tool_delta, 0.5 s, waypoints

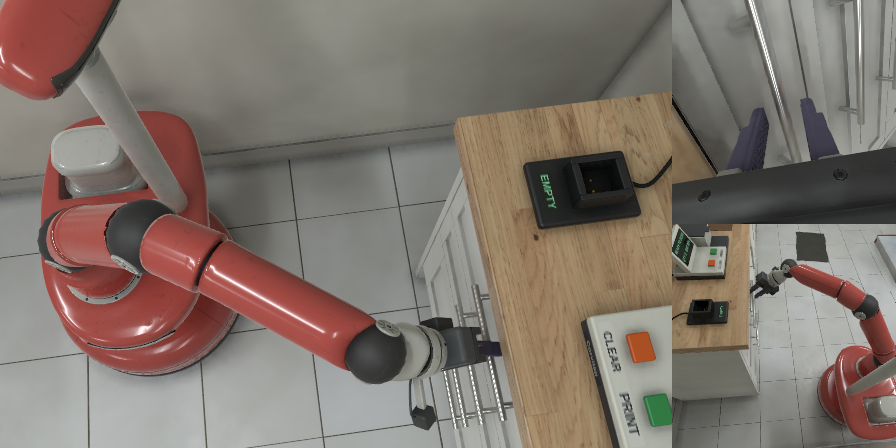R 212 958 134, 74 66 9, -66 75 -8, 32. Camera 1002, 0 94 33, 100 0 0

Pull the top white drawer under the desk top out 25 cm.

R500500518501500500500
